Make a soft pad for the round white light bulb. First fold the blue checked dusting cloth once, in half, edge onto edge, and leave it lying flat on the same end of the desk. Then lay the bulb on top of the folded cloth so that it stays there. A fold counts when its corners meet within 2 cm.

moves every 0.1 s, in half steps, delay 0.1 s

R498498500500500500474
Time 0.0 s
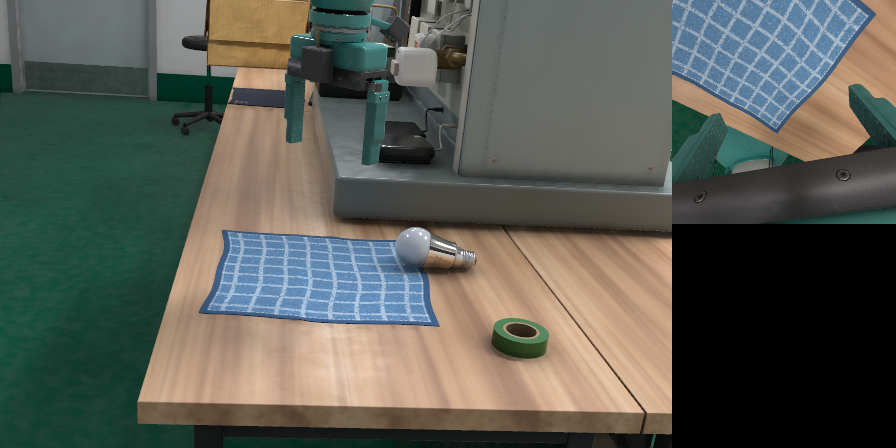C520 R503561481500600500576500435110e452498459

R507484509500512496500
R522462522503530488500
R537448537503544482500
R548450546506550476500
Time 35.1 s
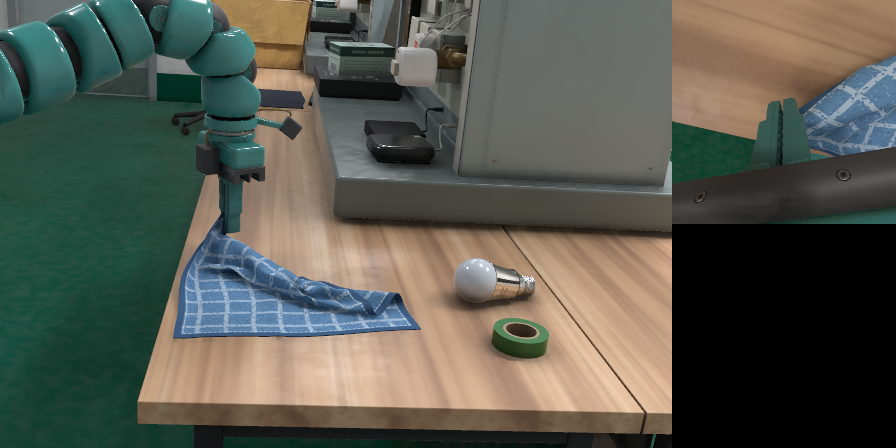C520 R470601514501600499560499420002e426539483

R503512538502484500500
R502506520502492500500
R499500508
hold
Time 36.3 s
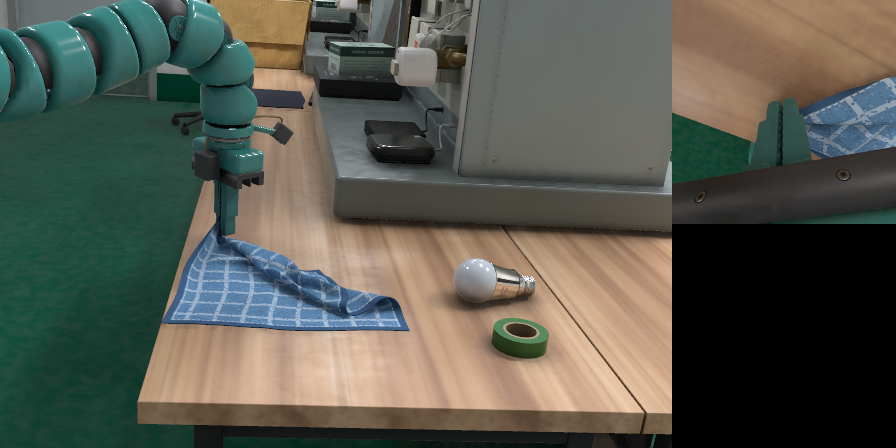C520 R466605521500600500568500427002e425540484

R483502507
R483500511500500500524
R487498511
R487498509
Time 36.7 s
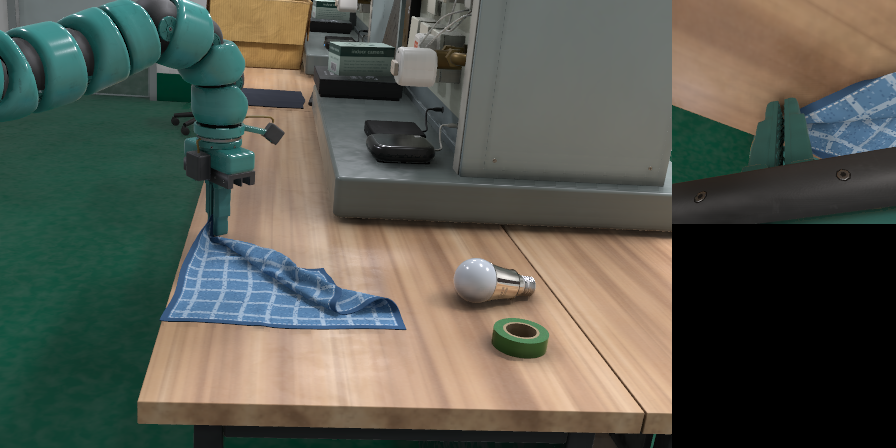C520 R463605523500600500568500427024e423540485

R489498507
R492496505
R496488504502500498500e487506507
R496480502504500496500
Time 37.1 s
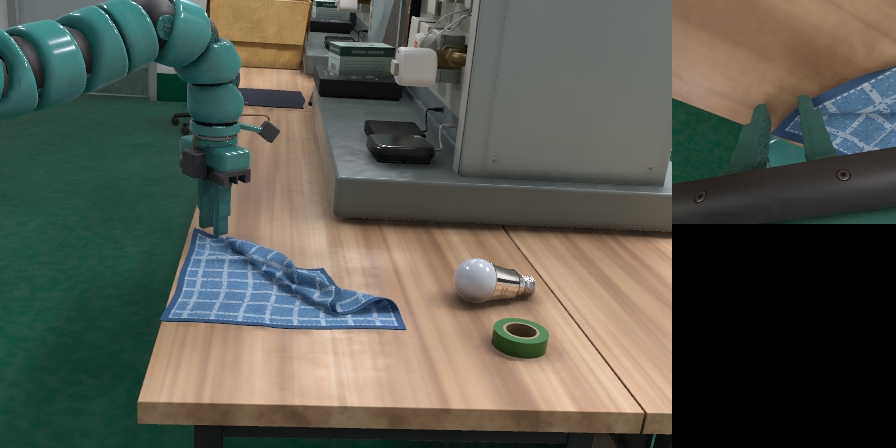C520 R462604524500600500568500427026e421540486

R496472502506500495500
R496470500504500494500
R496470502504500494500
R498472502504500494500
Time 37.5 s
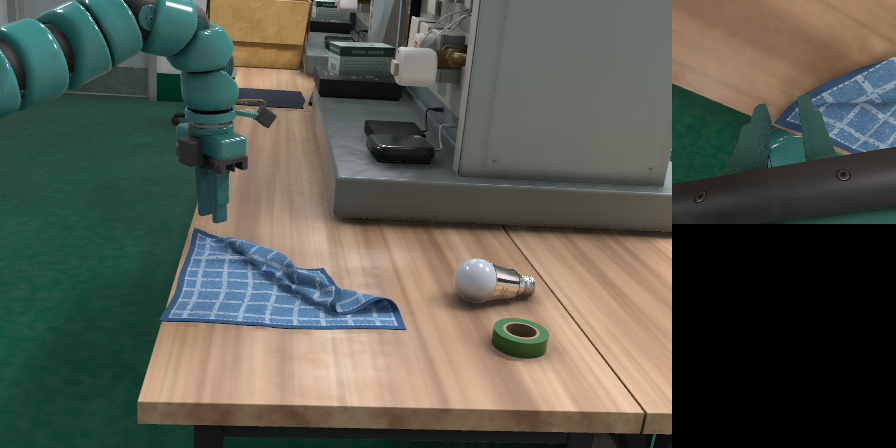C520 R462598525504600505568501427026e416539488

R498484502
R498492500
R500498498500500500500
R498498500
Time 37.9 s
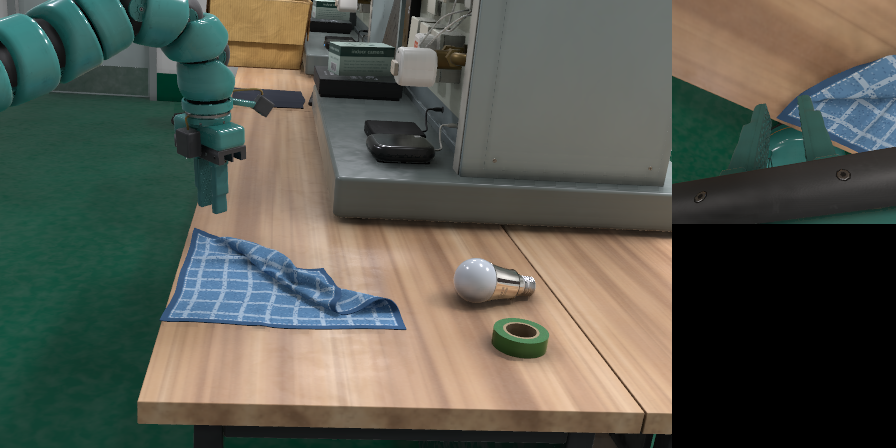C520 R462597525505600506568501427026e414538488

R498498500
R504494494502510500500
R517492485504528498500
R532490475504546498500
